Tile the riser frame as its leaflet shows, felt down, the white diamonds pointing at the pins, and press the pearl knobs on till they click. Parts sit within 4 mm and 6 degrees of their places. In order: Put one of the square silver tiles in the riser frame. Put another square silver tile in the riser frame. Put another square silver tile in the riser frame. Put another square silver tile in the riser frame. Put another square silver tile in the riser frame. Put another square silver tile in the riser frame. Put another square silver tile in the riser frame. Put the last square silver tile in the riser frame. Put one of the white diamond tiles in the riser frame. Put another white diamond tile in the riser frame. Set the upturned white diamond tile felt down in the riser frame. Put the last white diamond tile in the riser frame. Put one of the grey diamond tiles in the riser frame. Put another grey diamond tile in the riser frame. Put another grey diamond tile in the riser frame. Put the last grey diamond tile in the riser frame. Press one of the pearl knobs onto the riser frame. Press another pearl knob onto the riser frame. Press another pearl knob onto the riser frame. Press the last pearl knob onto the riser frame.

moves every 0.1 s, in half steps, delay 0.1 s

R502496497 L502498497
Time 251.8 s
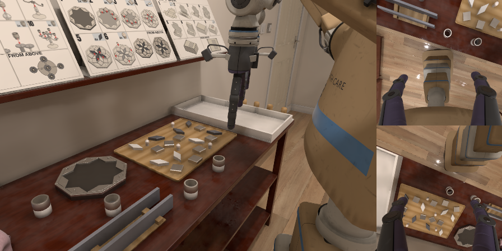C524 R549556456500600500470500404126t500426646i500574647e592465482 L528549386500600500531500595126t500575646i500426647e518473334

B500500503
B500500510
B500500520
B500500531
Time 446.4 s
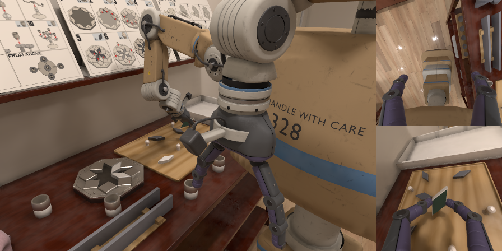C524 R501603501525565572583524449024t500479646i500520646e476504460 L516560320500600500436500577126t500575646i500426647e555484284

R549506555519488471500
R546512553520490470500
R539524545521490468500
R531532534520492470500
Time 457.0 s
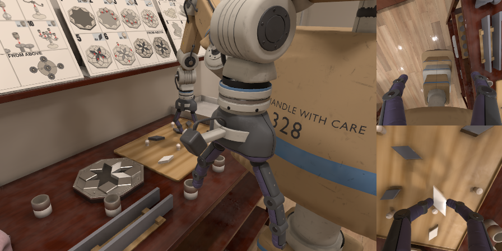C524 R497609489500600500592500460024t500480646i500522646e510485471 L516560320500600500436500577126t500575646i500426647e555484284

R437492425498506499500
R437496425498506499500
R439496426500506500500
R438496423499506502500
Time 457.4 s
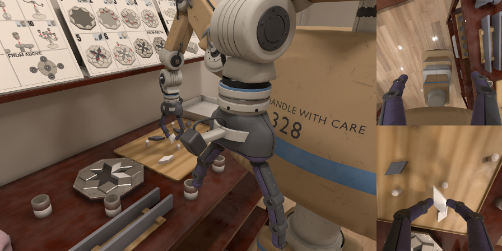C524 R482608472500600500590500456024t500480646i500522646e501485468 L516560320500600500436500577126t500575646i500426647e555484284

R439496426499506502500
R439498429499506502500
R438498428
R436498427500504500500e456542496
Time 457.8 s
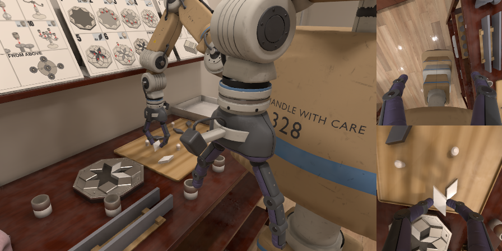C524 R468608456500600500588500452024t500481646i500522646e492489466 L516560320500600500436500577126t500575646i500426647e555484284

R436498427500506500500
R439500426499508502500
R438500428499506502500
R437500429500506500500
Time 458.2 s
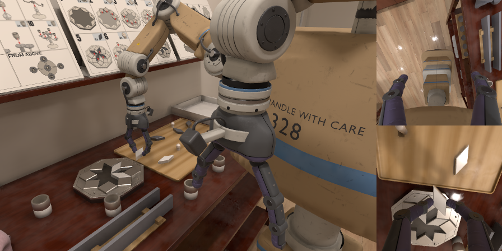C524 R456608443500600500586500449024t500481646i500522646e485497465 L516560320500600500436500577126t500575646i500426647e555484284

R435500428
R439500429501506503500
R458498449
R479498472500502500500
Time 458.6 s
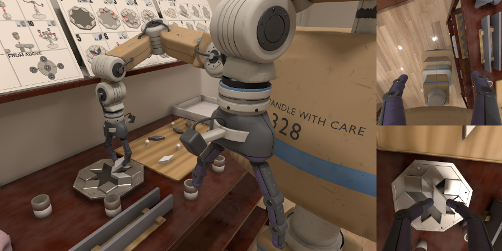C524 R442609428500600499584500446024t500481646i500521646e475515462 L516560320500600500436500577126t500575646i500426647e555484284

R489500482500502500500e486548485
R491500483e484528484
R488498484e482512483
R488498484
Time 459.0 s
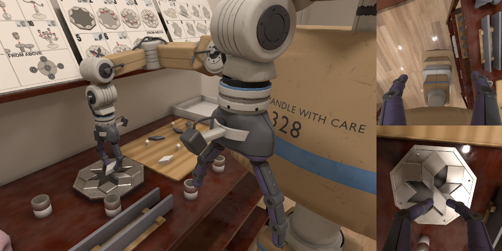C524 R438610423500600499583499444024t500481646i500521646e471525459 L516560320500600500436500577126t500575646i500426647e555484284

R487498483501502503500e481508480
R484502479
R484506479499502502500e481506477
R494514490500502500500
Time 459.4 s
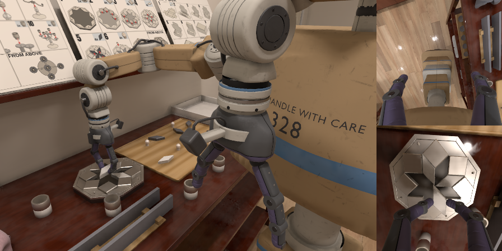C524 R434611419499600500582500443024t500481646i500521646e467527454 L516560320500600500436500577126t500575646i500426647e555484284

R499514497
R504512500
R505506498
R504502498
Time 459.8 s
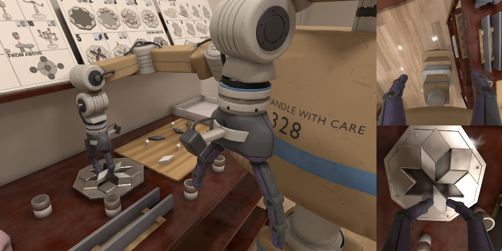C524 R433614418500600500582500443024t500481646i500521646e467528453 L516560320500600500436500577126t500575646i500426647e555484284

hold
hold
hold
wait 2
R504498498
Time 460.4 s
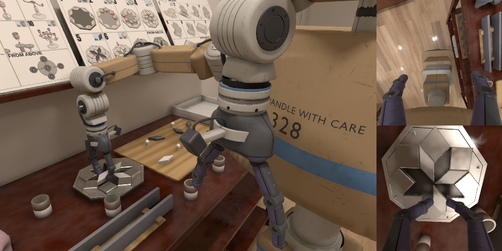C524 R433615418499600500582500443024t500481646i500521646e467528453 L516560320500600500436500577126t500575646i500426647e555484284

R504500498
R504500498
R503500499
R503500499
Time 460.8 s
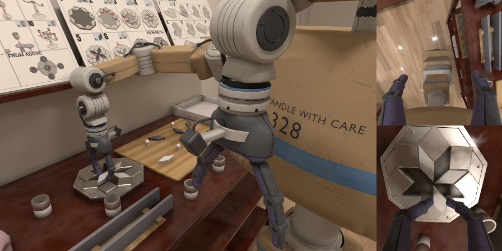C524 R433615417499600500582500443024t500481646i500521646e467529453 L516560320500600500436500577126t500575646i500426647e555484284

R503500499
R504500500
R504500500
hold
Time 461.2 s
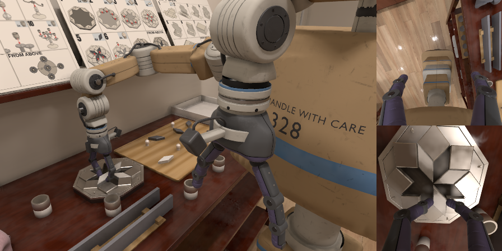C524 R434616418499600500582500443024t500481646i500521646e467529453 L516560320500600500436500577126t500575646i500426647e555484284

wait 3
Rt500503499i500495498
Rt500499500i500499500
Rt500498500i500502500
Rt500497500i500503500
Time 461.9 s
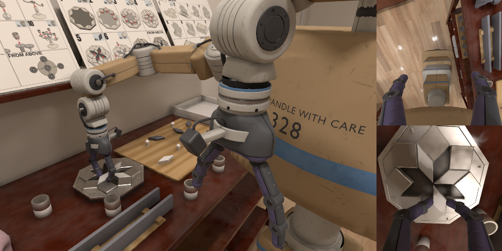C524 R434616417499600500582500443026t500479646i500522646e467529453 L516560320500600500436500577126t500575646i500426647e555484284

Ri500503500
Rt500497500i500501500
Ri500501500
Rt500498500
hold
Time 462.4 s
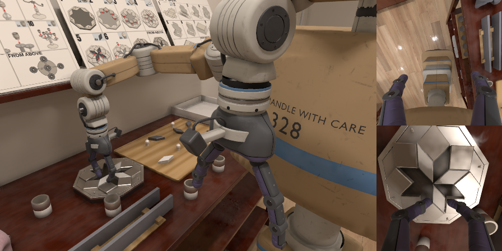C524 R434616417499600500582500443033t500475646i500525646e467529453 L516560320500600500436500577126t500575646i500426647e555484284

hold
R503494499
hold
R503494502500492500500t500504499i500495499
R504494505500482500500t500503500i500497500
R506496510500472500500t500502500i500497500
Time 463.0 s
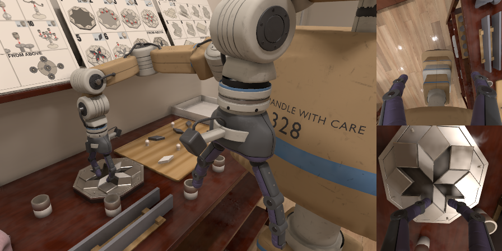C524 R434616418500600500584500446030t500477645i500523646e467529453 L516560320500600500436500577126t500575646i500426647e555484284

R506498513500466500500t500503501i500497501
R505498515500464500500t500502500i500497500
R505496515500466500500t500502500i500498500
R505496512500474500500t500503499i500495499
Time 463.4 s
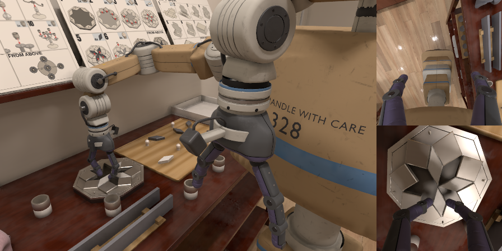C524 R434616420500600500594500465024t500479646i500520646e468528455 L516560320500600500436500577126t500575646i500426647e555484284

R505498507500482500500t500501500i500500501
R504502505i500501500
R503506502t500499501
R503508499i500501500
